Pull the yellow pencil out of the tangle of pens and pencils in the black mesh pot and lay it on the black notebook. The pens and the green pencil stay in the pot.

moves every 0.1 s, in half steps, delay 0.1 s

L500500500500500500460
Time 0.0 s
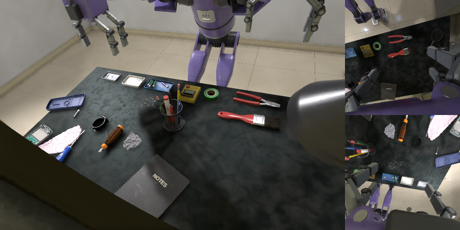C548 R434577400500600500408500540128e406552470 L562570378500600500592500460128e628546413

L494500501504496501460
L486502500509492507460
L477504498516486511500
L469506499523482514500
L465510500523480516460
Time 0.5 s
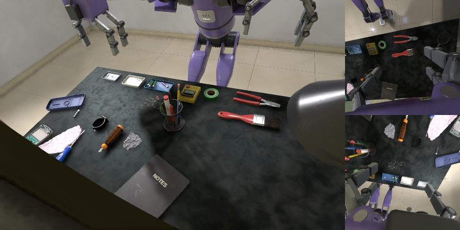C548 R434577400500600500408500540128e406552470 L558570378494599509594509468108e626547412

L465514500523478516460
L466516502525478516460
L465518500525480516460
L467522499523480516460
L467524499523478516460
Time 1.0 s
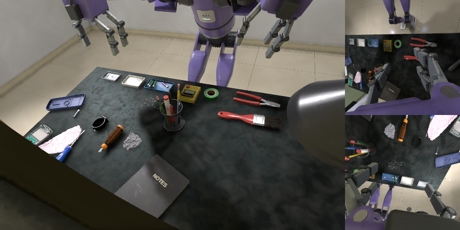C548 R434577400500600500408500540128e406552470 L548574377475593528596528492064e624550409

L467526499523478516467
L467528499523480516500
L467530499525480516500
L467530499525478516500
L467532499523478516500
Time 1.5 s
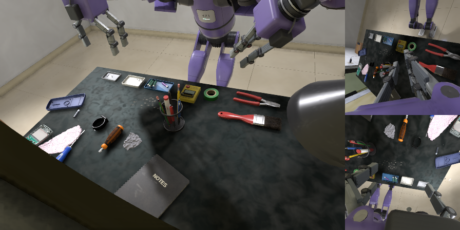C548 R434577400500600500408500540128e406552470 L539582377455579541589541519021e625554409

L467532499523478516500
L467534499523480516500
L467536499523480516500e512510508
L469536499523478516500
L469532499523478516500
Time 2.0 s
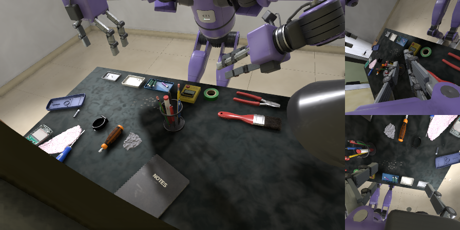C548 R434577399500600500408500540128e406552470 L530592377435561546576546546021e628559410

L472534501525480516500
L472534501525480516500
L469534499523478516500
L471532499523478516500
L473532498523478516500
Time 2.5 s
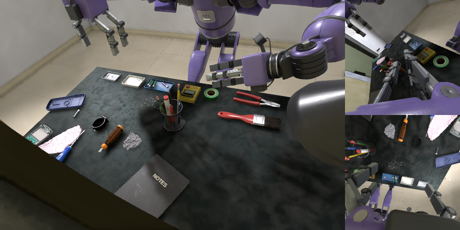C548 R434577400500600500408500540128e406552470 L522601377418539543557543570021e630564411

L474530500523478516500
L474528500525478516500
L473526498525478516500
L473524498523478516500
L476522500523480516500
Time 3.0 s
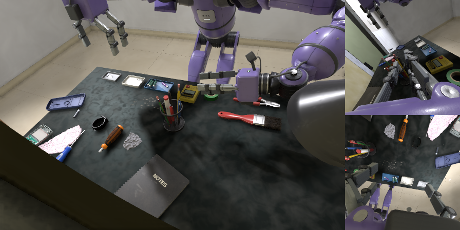C548 R434577400500600500408500540128e406552470 L513609376405514529532531590021e632574412

L478520500525480516500
L478518500525478516500
L480516499522480512500
L484510499518482511500
L488506500514486510500e503520506
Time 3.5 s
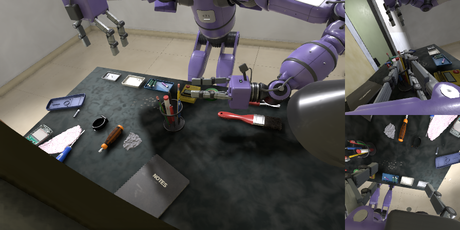C548 R434577400500600500408500540128e406552470 L508614376401498514513515598021e632582413

L492504501512490508500
L494502499507494505500
hold
hold
L498500500
L482500503
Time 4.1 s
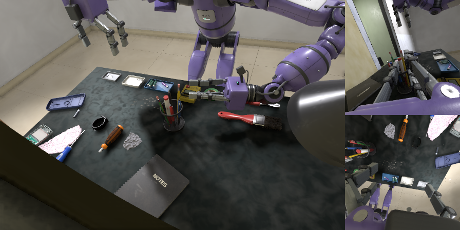C548 R434577400500600500408500540128e406552470 L506614376401492507506508599021e633586414

L464500504500500502500
L458498505
L462498502
L470496503
L480498501
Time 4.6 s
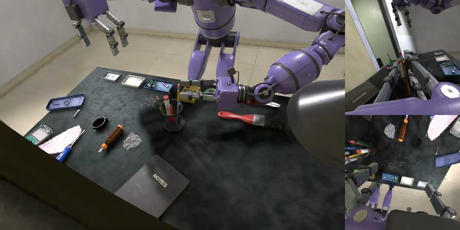C548 R434577399500600500408500540128e406552470 L498614377401491507506508599021e629591411

hold
L498500500
L500500500500500500486
hold
hold
hold
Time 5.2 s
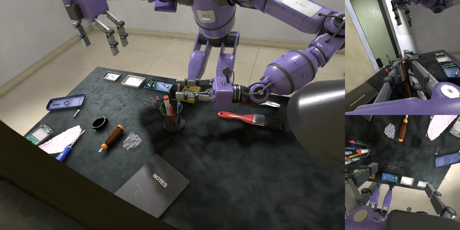C548 R434577400500600500408500540128e406552470 L495614377401491507506508599021e627592410

hold
hold
hold
hold
hold
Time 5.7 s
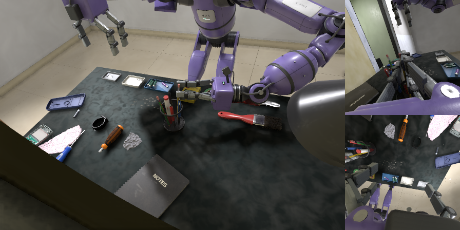C548 R434577400500600500408500540128e406552470 L495614377401491507506508599007e627592410

hold
L502482502
L503460504
L505436505e512452500
L507420505
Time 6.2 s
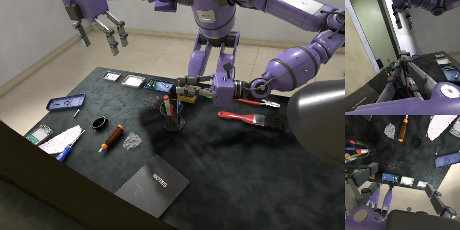C548 R434577400500600500408500540128e406552470 L496608377401491507506508599007e628589410

L509406507
L510398509502500500500
L510404509506496497500
L509418507513492496500
L504436501521486494500
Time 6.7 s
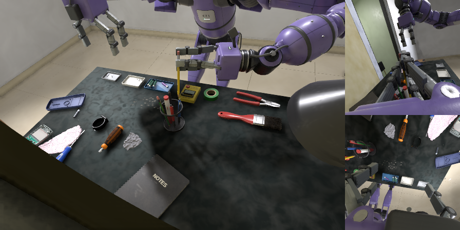C548 R434577400500600500408500540128e406552470 L498582379400493504504505600007e633573413

L502454498527482491500
L501464494529478489500
L501468492527478489500
L499474492527476489500
L496476488527476491500
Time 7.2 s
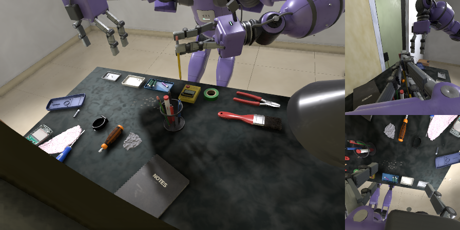C548 R434577400500600500408500540128e406552470 L498570378402504482481478596007e637559419

L496482487527476491500
L495484483525474490500
L495488481525474490500e487502486
L493492481525474492500
L492496477525472492500
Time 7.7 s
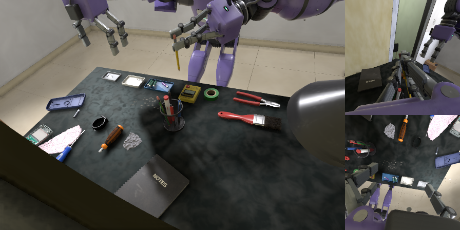C548 R434577400500600500408500540128e406552470 L497567374409518464459460582007e636557418

L491498473523470492500
L489504471523470494500
L489508471522470496500e452534455
L491508473518474497500e451538460
L492508479513480496500e458534467
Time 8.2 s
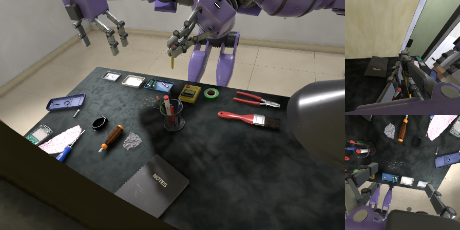C548 R434577400500600500408500540128e406552470 L495567366423533446437447557007e626564407

L496504488e477514484
L499502496500496500500
hold
hold
L496504490506492499500
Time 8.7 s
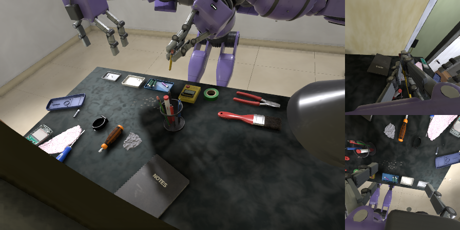C548 R434577400500600500408500540128e406552470 L494568364427536442433445550007e620568403

L493508481512484500500
L491512471514476500500
L490516465516472501500
L489520461519470503500
L489524461517468503500
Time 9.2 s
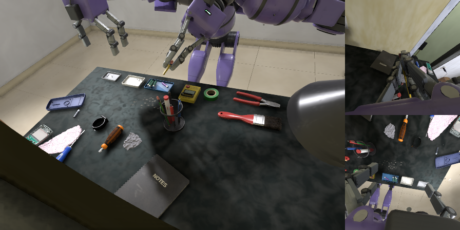C548 R434577400500600500408500540128e406552470 L492571357439544434426440529007e611571398

L487526462517468503500
L487530460517468505500
L489532459515468508500
L489534459515470508500
L489534459515470508500
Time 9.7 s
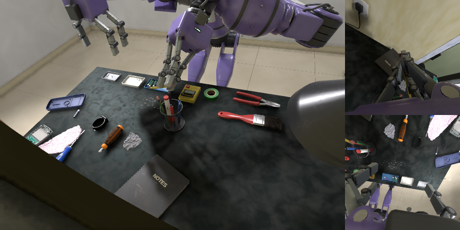C548 R434577400500600500408500540128e406552470 L489579346457552426425433496007e596576392

L487538460514468510500
L487540460514468510500
L489544459514470510500
L489544459514470512500
L489548459514470512500
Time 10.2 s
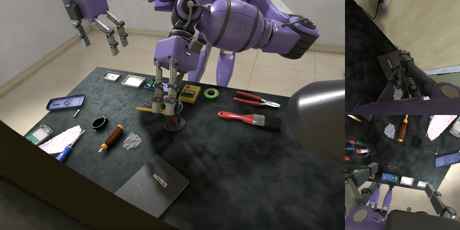C548 R434577400500600500408500540128e406552470 L486590334474560424437430466007e582582389

L489550459512470512500
L489552461514470512500
L489556461514470512500
L489558461514470512500
L490560463514470510500
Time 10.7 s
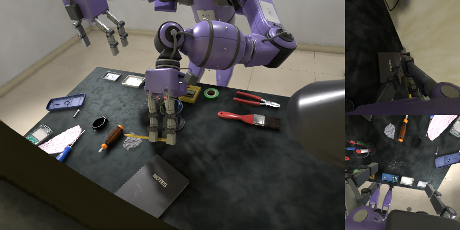C548 R434577400500600500408500540128e406552470 L483605323489568428459430441007e569588389

L492560465514468510500
L493564469512468508500
L491566471511468506500
L492564475511468506500
L494560479511468506500
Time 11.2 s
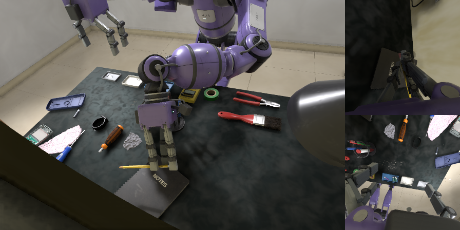C548 R434577400500600500408500540128e406552470 L481623314504577436486437424007e553592392

L497552484511472504500
L496544490507478503500
L495538495503486504500
L497536496502494502500
L499526496
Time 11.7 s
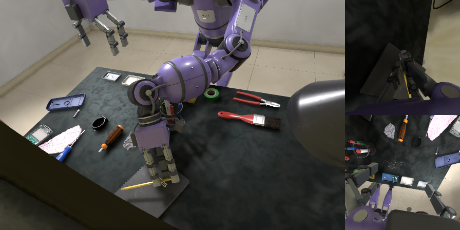C548 R434577400500600500408500540128e406552470 L480636311514582444505443418007e539593396

L500518498498500500510
hold
L500502500
hold
hold
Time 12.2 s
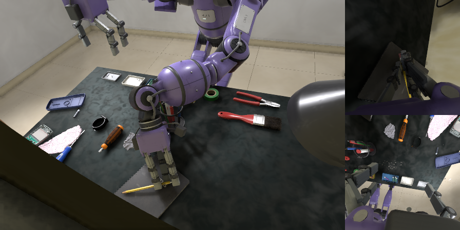C548 R434577400500600500408500540128e406552470 L480639311515581444505443418010e538594396

hold
hold
hold
L499488504
L498470512500500500534
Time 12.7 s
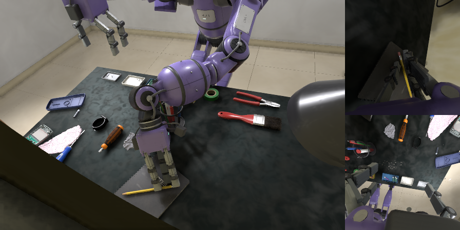C548 R434577400500600500408500540128e406552470 L480639311514581444505443418017e538594396

L495448521
L494436525
L494432523e506470489
L496438523502500500500
L495448519
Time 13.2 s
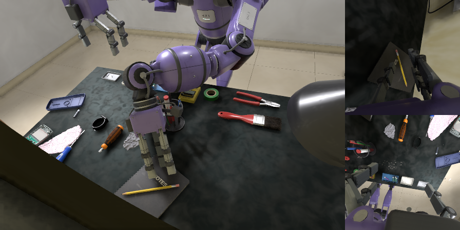C548 R434577400500600500408500540128e406552470 L478624317514581443505442418050e541590394

L496464513
L499482506
hold
L500500498
hold
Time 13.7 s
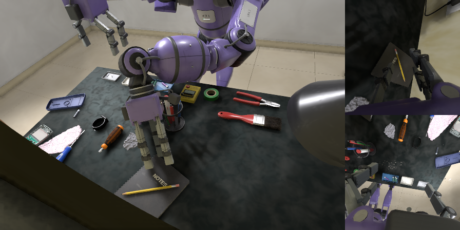C548 R434577400500600500408500540128e406552470 L478617319514582444505443418051e541587394

hold
hold
hold
hold
hold
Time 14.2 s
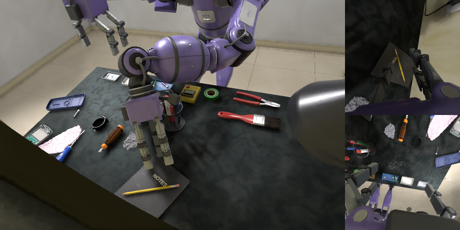C548 R434577400500600500408500540128e406552470 L478617319514582444505443418051e540586394

hold
hold
hold
hold
hold
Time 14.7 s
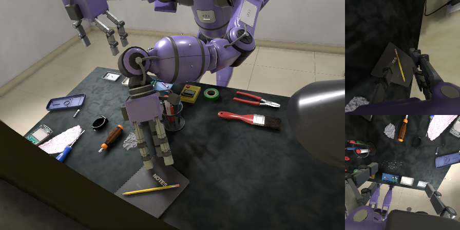C548 R434577400500600500408500540128e406552470 L478617319514582444505443418051e540586394

done
